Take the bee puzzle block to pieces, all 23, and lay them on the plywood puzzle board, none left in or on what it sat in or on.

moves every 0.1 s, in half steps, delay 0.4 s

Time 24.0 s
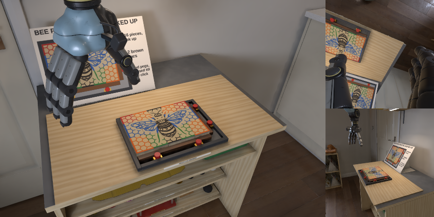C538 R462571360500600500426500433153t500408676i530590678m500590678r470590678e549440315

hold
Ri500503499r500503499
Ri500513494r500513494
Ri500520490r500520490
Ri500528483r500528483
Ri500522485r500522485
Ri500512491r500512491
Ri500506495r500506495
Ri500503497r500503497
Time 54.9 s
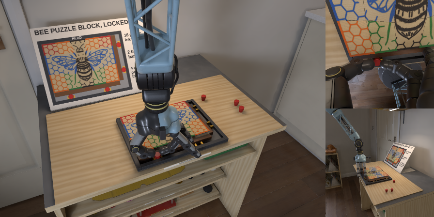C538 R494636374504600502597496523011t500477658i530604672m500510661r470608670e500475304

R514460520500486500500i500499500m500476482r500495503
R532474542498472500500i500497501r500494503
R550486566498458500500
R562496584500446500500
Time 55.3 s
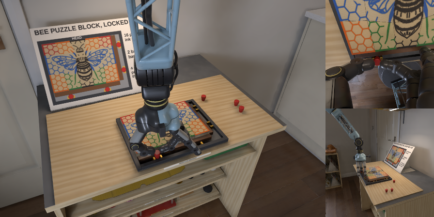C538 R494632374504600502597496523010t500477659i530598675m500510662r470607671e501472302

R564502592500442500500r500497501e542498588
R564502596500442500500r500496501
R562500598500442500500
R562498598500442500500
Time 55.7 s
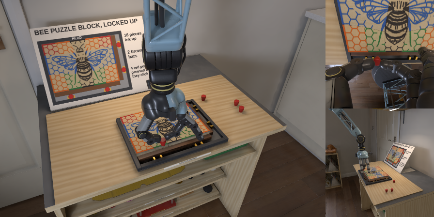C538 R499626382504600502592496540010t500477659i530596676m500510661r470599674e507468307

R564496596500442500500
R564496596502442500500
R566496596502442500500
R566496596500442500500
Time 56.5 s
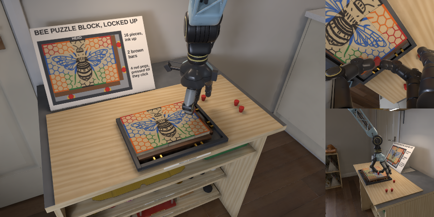C538 R524626421502600504533495594010t500477659i530595676m500510661r470595676e528469343

R564508590502444500500e564532564
R552522570500454500500e552536556
R530542542500472502500
R508552514
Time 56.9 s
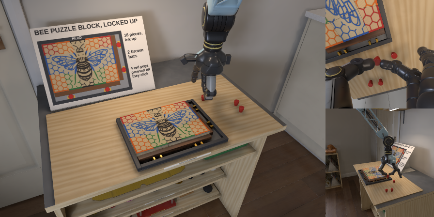C538 R538625440499600504492496600010t500477659i530595676m500510661r470595676e543472358

R500546502502498500500
R500528498
R500514498t500517489m500476484
hold
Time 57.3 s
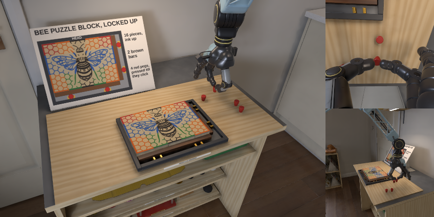C538 R548630455498600503461496592010t500477659i530595676m500510661r470595676e554480370

hold
R502500500t500513492m500482488
R502502500t500505498m500493497
Rt500499500m500500501
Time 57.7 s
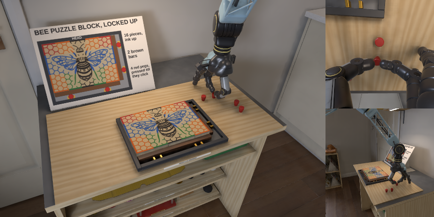C538 R548637455498600504460496592010t500477659i530595676m500510661r470595676e554484373

Rm500501500
Rt500498500
R500498498m500502499
R500478498t500497500i500505497m500504500r500505498
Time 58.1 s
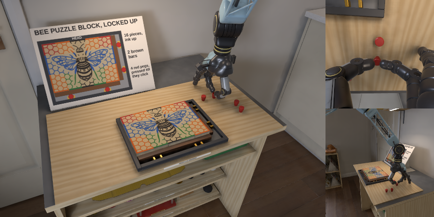C538 R548637455498600504461495592010t500477659i530595676m500510662r470595676e554484373

R498456498t500496499i500516491m500510499r500515492
R488440490498500498500t500494499i500520488m500512499r500517491
R474442478494500498500t500492499i500519488m500513499r500516490
R446460454488498494500t500490501i500515490m500512500r500514491
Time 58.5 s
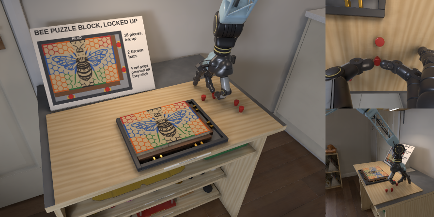C538 R548637455498600504461496592013t500475659i530595676m500511661r470595676e554484373

R426482434482500492500t500489505m500512500r500512491
R410498422478500490500t500489510i500506495m500511504r500508493
R410504424478500490500t500488514m500511509
R430514440482500492500t500488513m500507511r500505496
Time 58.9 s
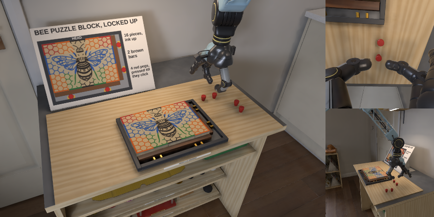C538 R545626452499600502461498592032t500469658i530616664m500524660r470613666e553477368

R452524460488500496500m500508512r500505496
R480522480492500498500t500497504m500506508e478520502
R494510492r500503497
Rm500501501
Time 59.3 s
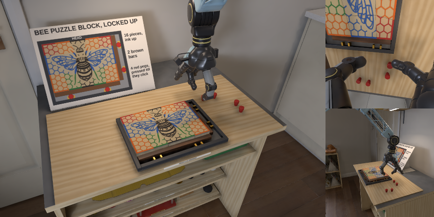C538 R528625437505599489461512591061t500455670i530624657m500539667r470619662e542477362

Rt500504498
hold
R500502500t500503498
R500510500
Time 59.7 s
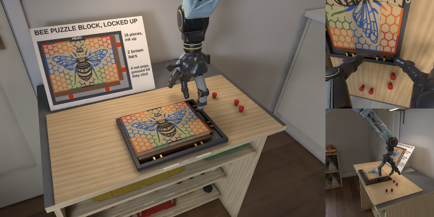C538 R524628433507599484461517591074t500449677i530624657m500546677r470624658e536481361

R500518500
R502518498
R506510492
R510504484
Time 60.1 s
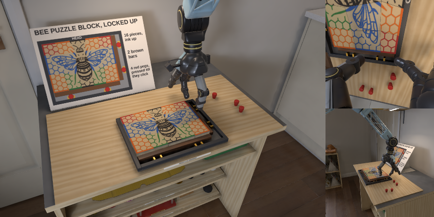C538 R524628433507599484461517591071t500452675i530624657m500546677r470625657e536481361

R512500476
R512500472
R512498472
R512498472
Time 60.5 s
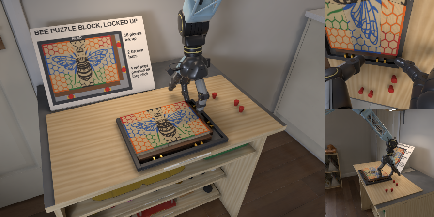C538 R525631432507599484461517591070t500453674i530624657m500546677r470625657e536482362

R510498476
R506494486
R502490496
R500492500
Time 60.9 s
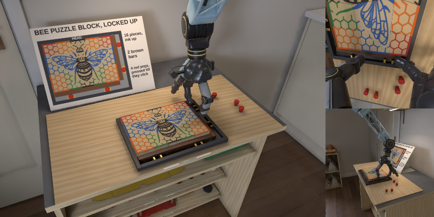C538 R527631427506599484461517591070t500453674i530624657m500546677r470625657e537479360

hold
hold
hold
R506490490502518500500t500503495m500496495
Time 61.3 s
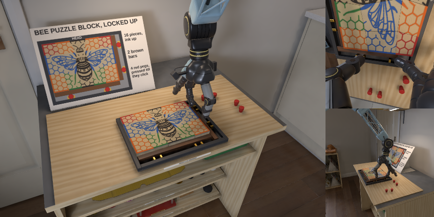C538 R528630424506599484461517591070t500453674i530624657m500546677r470625657e538476358

R512484476504538502500t500507490m500492490
R518484458508564502500t500509485m500490485
R524492444510582502500t500510487m500490488
R526498436510592500500t500508492m500491493
R526500434510594498500m500490498e484464448
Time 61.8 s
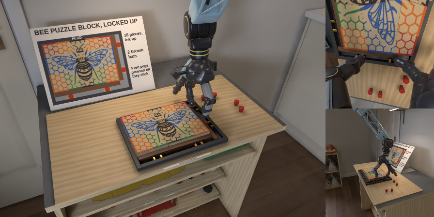C538 R528630424506599484465517592068t500453674i530624657m500545675r470625657e538476358

R524502434510594496500t500503499m500490500
R522502432510592494500t500503501m500494500
R524498434508592492500t500505502m500495500
R524502438506588492500t500506501m500496500
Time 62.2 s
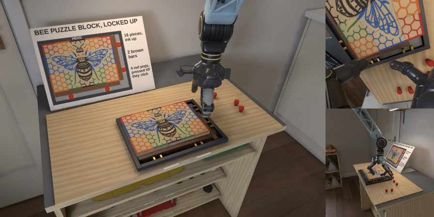C538 R533628414498599490516510598043t500465659i530625657m500532660r470625657e539467350

R516518456504566492500
R510532474502540494500t500504500
R506528492t500504500m500499500
R502514498500504500500t500504500
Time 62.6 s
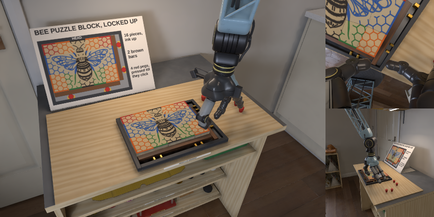C538 R538628400497600499573503568030t500470658i530625657m500523660r470625657e534461339

R500500500500500500500t500499500m500499500
Rt500501499i500498502m500496498r500498502
Rt500501500i500501500m500499500r500500501
Rt500502499i500500499m500499499
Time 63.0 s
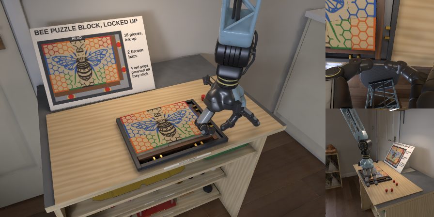C538 R540632394501600501592499540022t500475658i530625657m500520660r470625657e528464336

R500508500t500503500m500502501
R500524500t500502500i500501499
R500532500i500505496r500501499
R500526502i500505496
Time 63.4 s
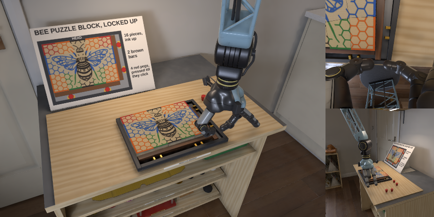C538 R540632394501600501592499540018t500476658i530624657m500517659r470624657e528464336

R500514500i500502498r500502498
R500506500
Ri500501499
hold
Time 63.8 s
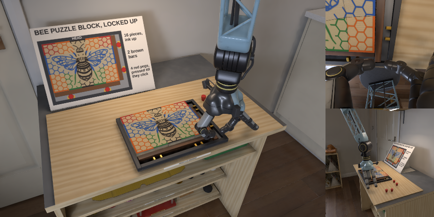C538 R540636394501600501592499540017t500478658i530623659m500519660r470623658e527466339

hold
Ri500502498
Rt500500501
R502500498
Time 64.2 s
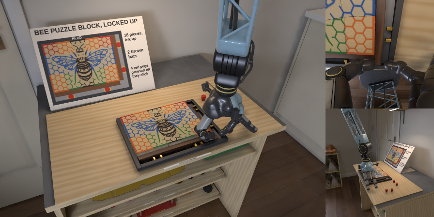C538 R540638394501600501592499540017t500479657i530623659m500519660r470623659e527467340

hold
R502502498t500499501i500503497
R500502498
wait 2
Rt500499502
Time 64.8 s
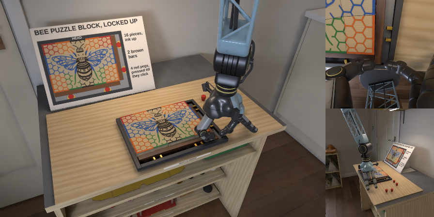C538 R540638394501600501592499540017t500479658i530623659m500519660r470623659e528467340

Ri500502498m500499500r500502498
Rt500503501m500496500
Rt500504500m500495500
Rt500504500m500495500
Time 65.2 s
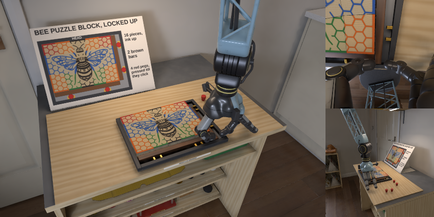C538 R540638394501600501592499540017t500479657i530623659m500519660r470623659e528467340

Rt500504500m500495500
Rm500495500
Rt500502498i500502498m500494496r500502498
Rt500507495i500499501m500486491r500498501
Rt500512491i500495504m500478485r500495504
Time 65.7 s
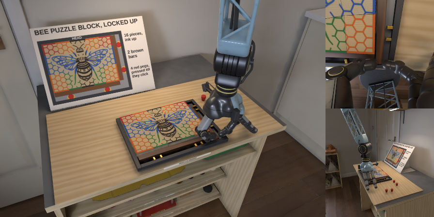C538 R540638394501600501592499540009t500482657i530622660m500515660r470622659e528467340

Rt500513491i500493506r500493506
Rt500515491i500492506m500477485r500494504
Ri500492506r500495503
Ri500493505r500496503
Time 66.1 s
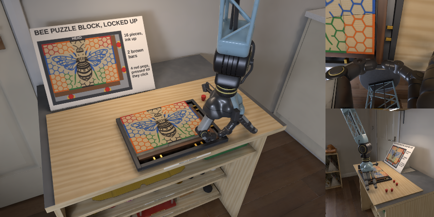C538 R540638394501600501592499540008t500482658i530621661m500513660r470620661e528467340

Rr500493505
hold
R500496500r500499500
R500490500
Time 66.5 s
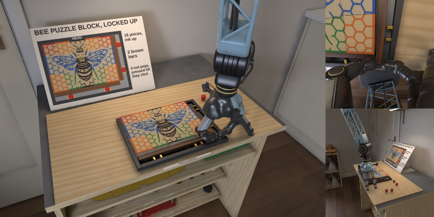C538 R540638394501600501592499540008t500482658i530612667m500513660r470610668e528467340

R500484500
R500478500
R500472500
R504466500
